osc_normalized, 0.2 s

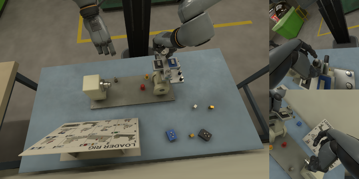R 500 -171 317, 0 0 -100, 97 26 0, 17, tips 17 23 107, 26 69 109, 6 44 75, -13 40 66. L 511 62 277, 0 -1 -100, 79 61 0, 20, tips 16 -21 123, 26 -71 124, 6 -43 74, -13 -41 66. Base. Camera 881 -75 752, -40 -1 -92, 10 99 -5

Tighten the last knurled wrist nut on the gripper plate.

[0.000, 0.000, 0.000, 0.000, 0.000, 0.000, 0.66, 0.000, 0.000, 0.000, 0.000, 0.000, 0.000, 0.000, 0.000, 0.000, 0.000, 0.000, 0.000, 0.000, -0.002, 0.007, 0.000, 0.000, 0.000, 0.58, 0.000, 0.000, 0.000, 0.000, 0.000, 0.000, 0.000, 0.000, 0.000, 0.000, 0.000, 0.000, 0.000, 0.000, 0.000]
